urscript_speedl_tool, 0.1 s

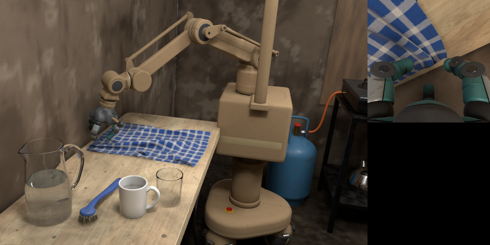R -311 530 1264, -28 96 0, -91 -27 -32, 56, tips 0 -38 120, 33 19 120, -33 19 120. Camera 592, 1 35 94, 100 -4 0

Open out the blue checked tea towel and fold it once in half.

speedl(in_tool([0.004, -0.003, 0.000, 0.10, -0.02, -0.30]), a=5)
rq_move(147)
set_thumb([0.000, 0.000, 0.000])
set_index([0.000, 0.000, 0.000])
set_middle([0.000, 0.000, 0.000])
